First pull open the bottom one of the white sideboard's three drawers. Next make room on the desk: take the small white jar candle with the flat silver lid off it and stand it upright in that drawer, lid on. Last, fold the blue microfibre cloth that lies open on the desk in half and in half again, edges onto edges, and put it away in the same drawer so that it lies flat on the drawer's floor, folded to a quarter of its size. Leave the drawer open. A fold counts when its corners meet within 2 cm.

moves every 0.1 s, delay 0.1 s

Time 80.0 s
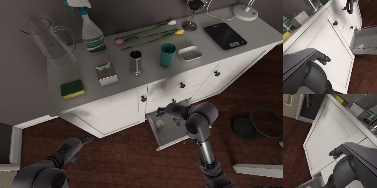C562 R537663300500600500414500550096t515487623i526605624m505606625r489540566l473538560e579655222 L432663262500600500465500406096t515512623i526395624m505394625r489460566l473462560e448655175 E480562

R500479500e500479500 L500479500e500479500
R500480500e500479500 L500480500e500479500
R500480500e500479500 L500480500e500479500
R500478500e500479500 L500478500e500479500
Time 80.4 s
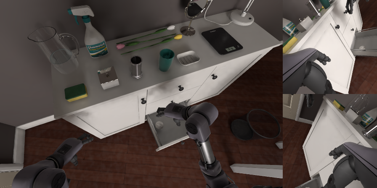C562 R537663300500600500414500550096t515487623i526605624m505606625r489540566l473538560e579655222 L432663262500600500465500406096t515512623i526395624m505394625r489460566l473462560e448655175 E480562

R500478500e500478500 L500478500e500478500
R500477500e500478500 L500477500e500478500
R500479500e500478500 L500479500e500478500
R500478500e500478500 L500478500e500478500
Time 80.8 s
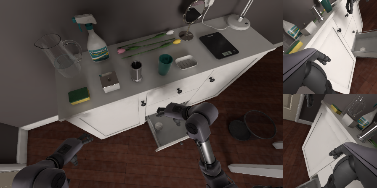C562 R537663300500600500414500550096t515487623i526605624m505606625r489540566l473538560e579655222 L432663262500600500465500406096t515512623i526395624m505394625r489460566l473462560e448655175 E480562

R500478500e500478500 L500478500e500478500
R500478500e500478500 L500478500e500478500
R500479500e500479500 L500479500e500479500
R500479500e500479500 L500479500e500479500
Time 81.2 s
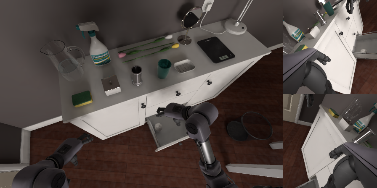C562 R537663300500600500414500550096t515487623i526605624m505606625r489540566l473538560e579655222 L432663262500600500465500406096t515512623i526395624m505394625r489460566l473462560e448655175 E480562

R500480500e500479500 L500480500e500479500
R500480500e500479500 L500480500e500479500
R500479500e500478500 L500479500e500478500
R500478500e500478500 L500478500e500478500
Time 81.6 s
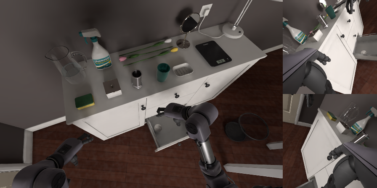C562 R537663300500600500414500550096t515487623i526605624m505606625r489540566l473538560e579655222 L432663262500600500465500406096t515512623i526395624m505394625r489460566l473462560e448655175 E480562

R500479500e500479500 L500479500e500479500
R500479500e500479500 L500479500e500479500
R500480500e500479499 L500480500e501479500
R500482500e500479498 L500482500e501479499
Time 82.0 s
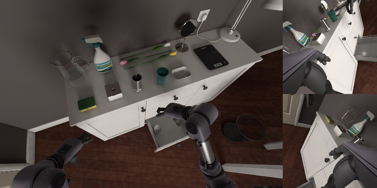C562 R537664300500600500414500550096t515487623i526605624m505606625r489540566l473538560e579655222 L432663262500600500465500406096t515512623i526395624m505394625r489460566l473462560e448655175 E480562

R500484500e500479497 L500484500e502479498
R500488500e500483497 L500487500e502483498
R500491500e500488499 L500491500e501488499
R500494500e500494500 L500495500e500494500
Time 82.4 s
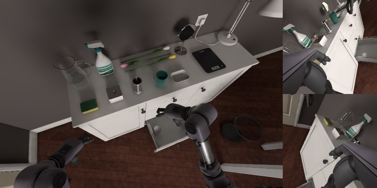C562 R537665300500600500414500550096t515487623i526605624m505606625r489540566l473538560e579654221 L432665262500600500465500406096t515512623i526395624m505394625r489460566l473462560e448654175 E480562

L500497500
hold
hold
hold
B499499499
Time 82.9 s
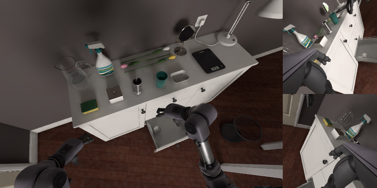C562 R537665300500600500414500550096t515487623i526605624m505606625r489540566l473538560e579654221 L432665262500600500465500406096t515512623i526395624m505394625r489460566l473462560e448654175 E480562

B497495495
B492490488
B487483479
B482476471
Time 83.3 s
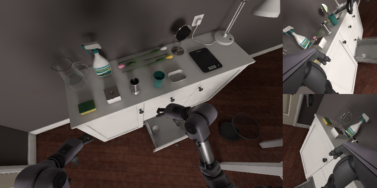C562 R536665300500600500414500550096t515487623i526605624m505606625r489540566l473538560e578654222 L432665263500600500465500406096t515512623i526395624m505394625r489460566l473462560e448654174 E480562

B477470464
B473465458
B468459450
B464454444
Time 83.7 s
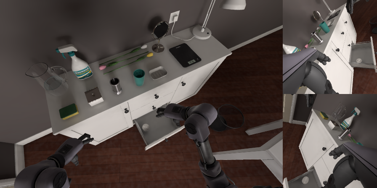C562 R536665300500600500414500550096t515487623i526605624m505606625r489540566l473538560e576654223 L432665263500600500465500406096t515512623i526395624m505394625r489460566l473462560e446654174 E480562

R502500499 B461451441
B458447435
B456446433
B454445431
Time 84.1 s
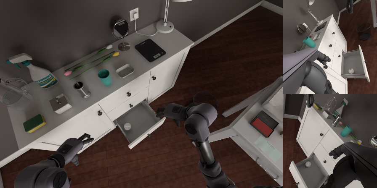C562 R537665300500600500414500550096t515487623i526605624m505606625r489540566l473538560e575654224 L432665262500600500465500406096t515512623i526395624m505394625r489460566l473462560e446654174 E480562

L500500499 B453444430
B453443429
B453442428
B454443429
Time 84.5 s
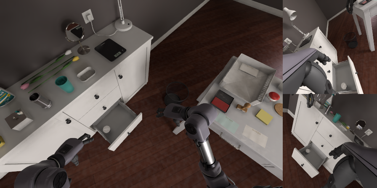C562 R537665300500600500414500550096t515487623i526605624m505606625r489540566l473538560e579654221 L432665262500600500465500406096t515512623i526395624m505394625r489460566l473462560e449654175 E480562

B456445432
B458448436
B461452441
B464455445
